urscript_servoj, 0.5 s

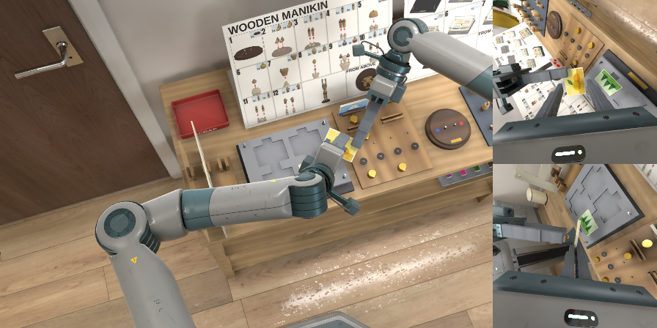R joints 84 38 -91 71 130 -94 -12, 598 -188 154, -50 50 -71, 50 -50 -71, 4. L joints 78 17 -88 118 40 -70 -29, 586 -131 164, 50 -50 -71, -50 50 -71, 60. Torso joints 663. Base. Camera 218 136 1233, 35 -5 -94, -28 -96 -5
servoj([1.4582, 0.6550, -1.5808, 1.2442, 2.2743, -1.6362, -0.2101]) # right
rq_move(247) # right
servoj([1.3606, 0.3001, -1.5353, 2.0622, 0.7032, -1.2135, -0.5023]) # left
rq_move(135) # left
set_torso([0.663])
set_base([0.000, 0.000, 0.0000])

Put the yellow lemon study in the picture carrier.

servoj([1.4581, 0.6531, -1.5803, 1.2417, 2.2739, -1.6363, -0.2113]) # right
rq_move(255) # right
servoj([1.3312, 0.2719, -1.5486, 1.9752, 0.6830, -1.1578, -0.5329]) # left
rq_move(118) # left
set_base([0.000, 0.000, 0.0005])
